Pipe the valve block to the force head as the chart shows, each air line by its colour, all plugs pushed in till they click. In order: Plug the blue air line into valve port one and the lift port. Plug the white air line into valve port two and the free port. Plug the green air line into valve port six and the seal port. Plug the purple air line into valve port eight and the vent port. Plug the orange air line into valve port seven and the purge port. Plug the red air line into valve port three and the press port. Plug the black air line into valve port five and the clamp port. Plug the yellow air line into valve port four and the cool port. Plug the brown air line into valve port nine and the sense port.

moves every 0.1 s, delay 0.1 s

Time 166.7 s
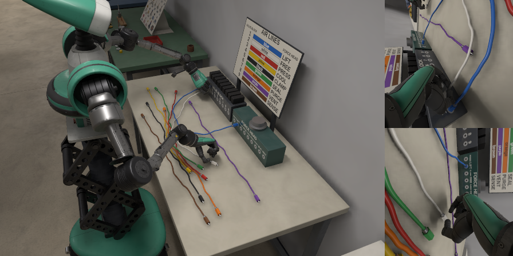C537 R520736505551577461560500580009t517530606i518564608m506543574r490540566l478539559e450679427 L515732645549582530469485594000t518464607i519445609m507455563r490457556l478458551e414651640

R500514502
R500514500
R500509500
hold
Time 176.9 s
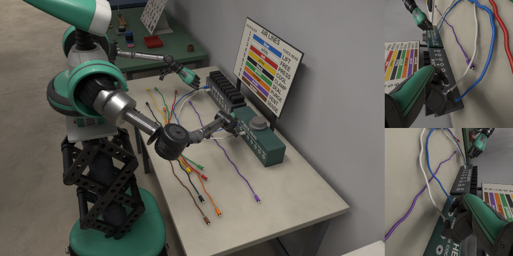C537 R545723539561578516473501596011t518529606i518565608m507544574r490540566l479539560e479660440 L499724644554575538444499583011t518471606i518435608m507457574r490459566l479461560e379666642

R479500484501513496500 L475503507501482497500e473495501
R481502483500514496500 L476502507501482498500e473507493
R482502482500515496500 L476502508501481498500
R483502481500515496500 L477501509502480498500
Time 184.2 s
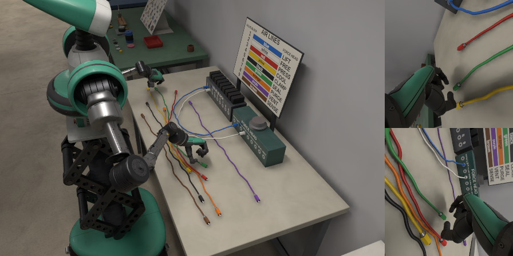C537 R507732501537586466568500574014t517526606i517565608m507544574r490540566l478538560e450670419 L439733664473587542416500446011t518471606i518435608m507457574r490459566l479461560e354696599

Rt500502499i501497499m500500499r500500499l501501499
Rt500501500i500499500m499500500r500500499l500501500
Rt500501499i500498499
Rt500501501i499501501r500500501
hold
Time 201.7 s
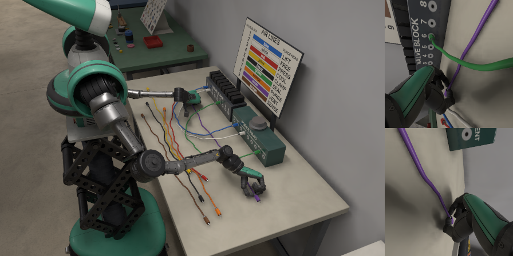C537 R562740457520574436595500530000t517535607i518557608m506543574r490540566l479539560e461678435 L494742625477574563406501466000t518465606i518444608m506456574r490460566l479461560e398700595

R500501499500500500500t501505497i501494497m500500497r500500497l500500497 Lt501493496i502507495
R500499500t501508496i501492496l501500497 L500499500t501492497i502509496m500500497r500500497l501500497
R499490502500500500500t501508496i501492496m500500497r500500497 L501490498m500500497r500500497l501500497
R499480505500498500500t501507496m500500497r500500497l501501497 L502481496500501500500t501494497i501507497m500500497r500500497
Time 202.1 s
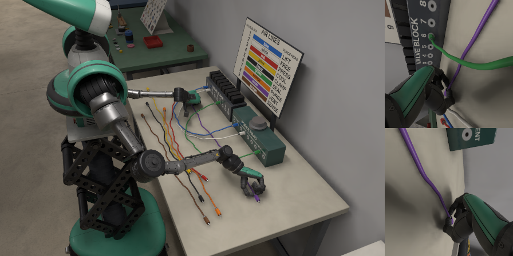C537 R562739457520574436595500530000t517535607i519556608m506544571r490540563l479539557e461678435 L494741624477574563406500466000t518465606i520445608m507456570r490460562l479461556e398700595

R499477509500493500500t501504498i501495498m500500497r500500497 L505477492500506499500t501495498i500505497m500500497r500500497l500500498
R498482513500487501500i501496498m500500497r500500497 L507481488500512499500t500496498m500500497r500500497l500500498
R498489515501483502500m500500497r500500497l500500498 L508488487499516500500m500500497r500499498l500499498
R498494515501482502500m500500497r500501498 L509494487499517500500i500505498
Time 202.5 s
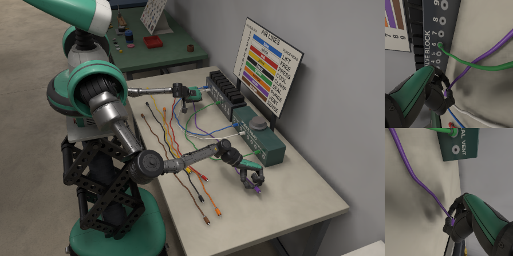C537 R561732462528574439591500542000t518536606i519555608m507544568r491540560l479540554e460675431 L497734621485575565403501477000t518465606i519445608m507456567r491460559l479461554e397700596

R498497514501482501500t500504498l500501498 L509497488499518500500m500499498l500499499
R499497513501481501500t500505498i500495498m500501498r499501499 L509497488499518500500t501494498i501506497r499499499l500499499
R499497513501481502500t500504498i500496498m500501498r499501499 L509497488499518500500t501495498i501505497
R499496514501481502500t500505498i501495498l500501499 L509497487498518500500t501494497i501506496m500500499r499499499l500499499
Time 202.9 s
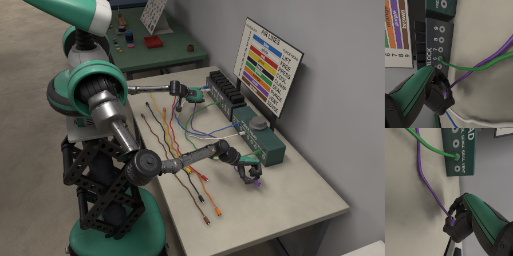C537 R561730469543575451574502567000t518536606i519555608m507544564r490541558l479541552e459669424 L502732615504576565400500506000t517465607i519445609m507455564r490459558l479459552e394699602

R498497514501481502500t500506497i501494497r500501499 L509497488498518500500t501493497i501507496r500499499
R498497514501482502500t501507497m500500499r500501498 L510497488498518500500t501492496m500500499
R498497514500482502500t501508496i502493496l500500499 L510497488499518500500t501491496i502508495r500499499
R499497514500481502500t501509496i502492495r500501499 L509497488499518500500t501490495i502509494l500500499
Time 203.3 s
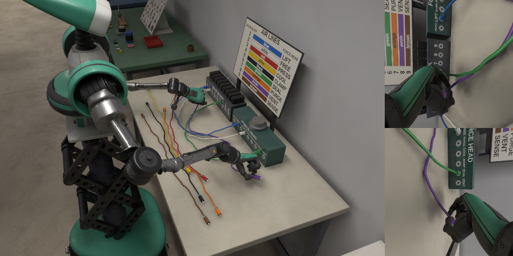C537 R561729475553577463553503584000t518536606i519555608m507545563r490542556l478542551e460664422 L507731610520577561405500531000t517465607i519445609m507455563r490458557l478458552e393697608

R499497514500481502500 L509497488498518500500
R498497514501481503500 L509497488498518501500r500499499
R498497514500481503500 L509497488499518501500
R498497513500481502500 L510497488499518501500
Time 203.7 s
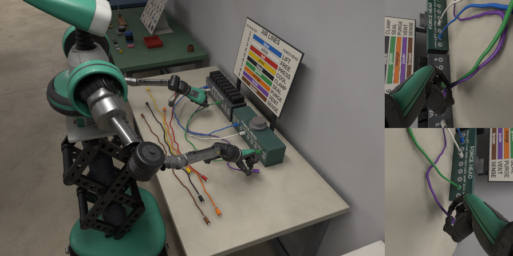C537 R560728482559578478528505596000t518537606i520555608m507545563r490543556l478542551e464658421 L512730604534578552416500555000t516465607i519445609m507455563r490457556l478458551e395692615

R498497514500482502500 L510497488499518501500
R498497514500482502500 L509497488498518501500
R498497515500481502500t501507497i500493496 L509498488498518501500
R498498516500480502500t501508496i500492495 L510498489499518501500
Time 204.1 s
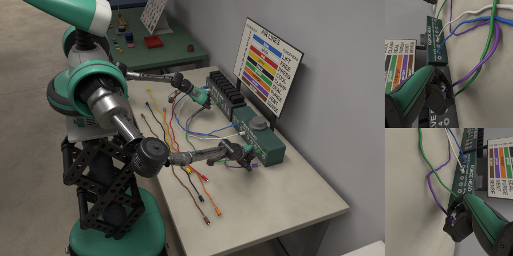C537 R560727487561579491506506600000t518537606i520555608m507545563r490543556l478542551e466656422 L516729599544579542431500573000t516465606i519445609m507455563r490457556l478458551e399688620

R499498516500481502500 L511499489499518502500
R500500516500481503500 L512501489498517502500
R503504515499483504500 L514505490498516503500
R506508515499485504500i502492496 L514508492498514504500
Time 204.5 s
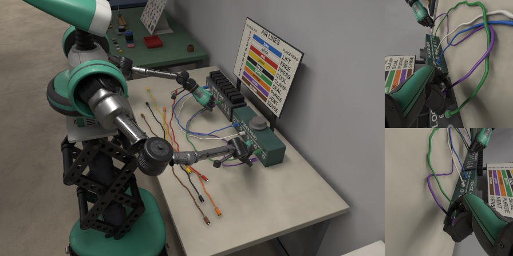C537 R560727495558581508476507597000t517537606i519555608m507545563r490543556l478542551e470661429 L522730594551581527454499589000t516464606i519446608m507455563r490457556l478458551e408681624

R506509512499489504500i502492495 L513508494498511504500
R505507508499493504500t501506497i501494497 L509506497498507503500
R502503504499496502500t500504498i500496498 L505503498499504502500t502493497i501508496
Rm500500501l500500501 Lt502494497i501507496
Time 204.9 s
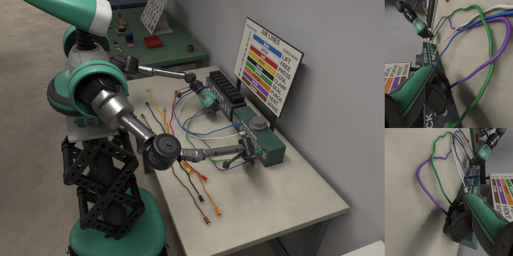C537 R562730499552584514464507593000t517537606i519555608m507545563r490543556l478542551e475664438 L526733592550584519464500593000t516464606i519446608m507455563r490457556l478458551e415679621

Rr500500501 L499500499500500500500t502496499i501505498
Lt501496498r500500501l500500501
R500500500 Lm500500501
Li501505497r500501501l501500501
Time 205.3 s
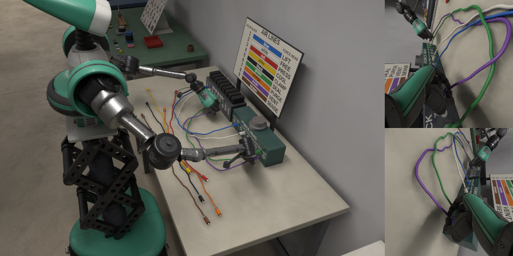C537 R562730499552584514464507593000t517537606i519555608m507545564r490542557l478542552e475664438 L526733592550584519465500594000t517465606i519446609m507455563r490457556l478458551e415679621

hold
hold
R505502502500500501500 L504501502499498501500
R509503503499500502500 L510502503499496502500
R512503505 L513503504499495502500
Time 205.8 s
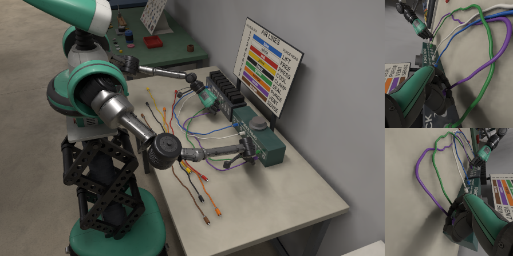C537 R563731499552584514464507593000t517537606i519555608m507545564r490542557l478542552e477665441 L527733592549585519463500593000t517465606i519446609m507455564r490458557l479459552e417679620

R512503505499500501500 L513502504500496501500m500500501
R510502505500500501500 L511501504500497500500l500500501
R508500504i501495497m500500501 L508499503
R506499502t501505498i501494497m499500500 L506498503
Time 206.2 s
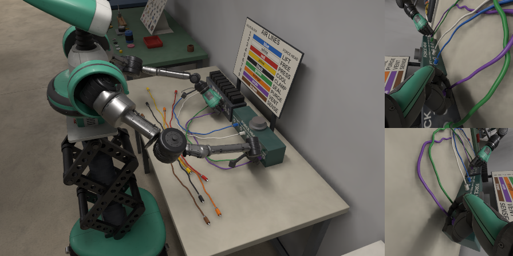C537 R567732501550586513463507593000t517537606i519555608m507545564r490542557l478542552e480665448 L532734594547586521458500591000t517465606i519446609m507455565r490458557l478459552e421678617

R506498502t501506497i501494496m500500499r500500499 L505497503
R507497502t501507497i501493496l501500499 L505497503t501494498i501506497
R507497502t501508496i501492495r500501499 L506497504t501493497i501506496m500500499l500500499
R506498502t501509496 Lt501492497i501507496r500499499
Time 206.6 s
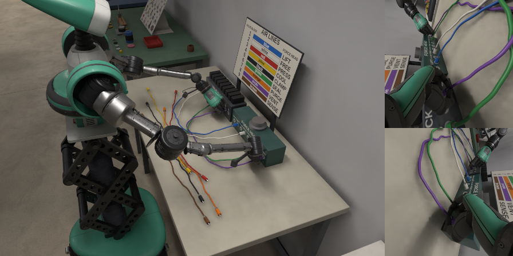C537 R568731501550586513463507593000t518537606i520555608m506545563r490542556l478542551e481665449 L533733594547586521458500591000t517465606i519446609m507455565r490458557l478459552e422678616

Li501508495m500500498
Lt501491496i502509494
Lt501490496
hold
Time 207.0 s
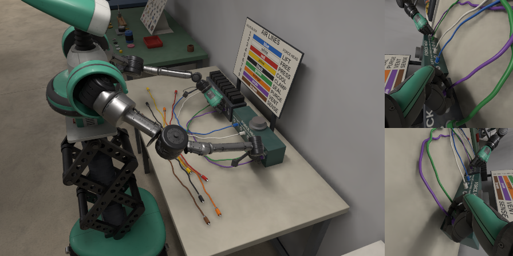C537 R569731501550586513463507593000t518537606i520555608m507545563r490543556l479542551e481665450 L533733594547586521458500591000t518465606i519446609m507455563r490457556l478459551e422678616

Ll500500499
hold
hold
R500501502e500497497 L505499502500500499500
R496502501e498498492 L507498503501500498500
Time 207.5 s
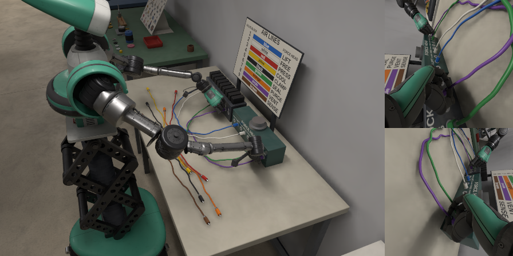C537 R569731501550586513463507593000t518537606i520555608m507545563r490543556l479542551e481664449 L533733595547586521458500591000t518464606i521446609m507455563r490457556l478459551e422678616

R493503498e495500487 L509497505501500497500
R490503497t500506497i500494496e493501485 L511496506501500497500
R492501498t501507497i501493496e495501489 L511495507501499497500
Rt501508496i501492495 L510496506501499497500
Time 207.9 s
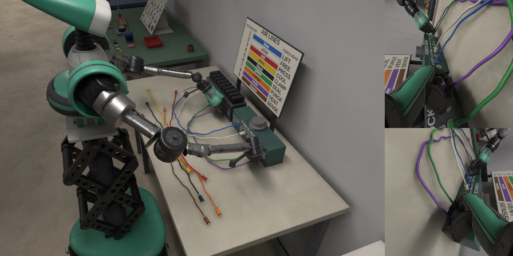C537 R566732500550585513464507593000t517537606i519555608m507545563r490543556l479542551e479664444 L535733595549584522459500591000t519464605i521445608m507455563r490457556l478459551e423678616

R500501500t501505498i501494497m500501499 L510496507
Rt501504498i501496498m500501500 L509496507
Rm500500501r500500501l500500501 L506496505
L502497503
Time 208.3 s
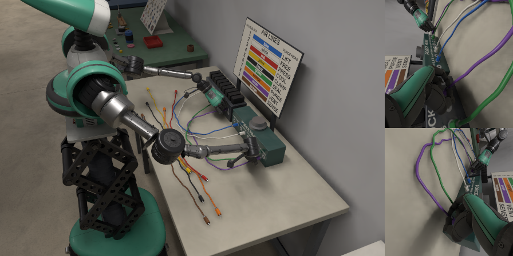C537 R565732500550585513464507593000t517537606i519555608m507545563r490543556l479542551e478664444 L535733595550583523459500591000t519464605i521445608m507455563r490457556l478459551e422678616

Rr500499501 L499498501
L496499499
hold
L498499499t500493497i499509495
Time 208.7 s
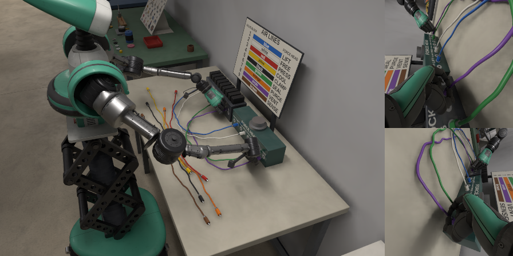C537 R566732500550586513464507593000t517537606i519555608m507545564r490542557l478542552e479664444 L535733595551583523458500591000t518464606i521445609m507455563r490457556l478459551e421679617

Lt501492496i500510494
Lt501495498i500508496
Lt502493497i502509495
hold
